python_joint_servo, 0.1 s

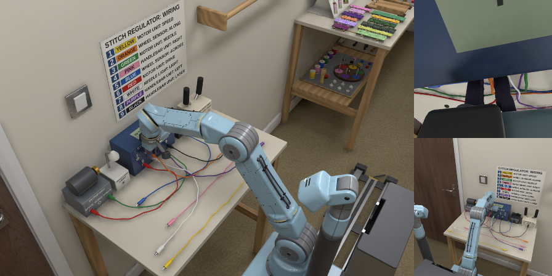R joints -4 30 3 73 -26 83 -16, 641 61 932, 13 0 -99, 0 -100 0, 11. Torso joints 310. Base. Camera -134 749 1939, 44 -59 -67, -80 -59 -1
arm.servo_j([-0.076, 0.518, 0.053, 1.273, -0.458, 1.442, -0.283])
arm.gripper.move(0.011)
torso.move(0.310)
base.move(0.000, 0.000, 0.000)

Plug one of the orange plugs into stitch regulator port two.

arm.servo_j([-0.076, 0.529, 0.053, 1.255, -0.462, 1.452, -0.288])
arm.gripper.move(0.001)
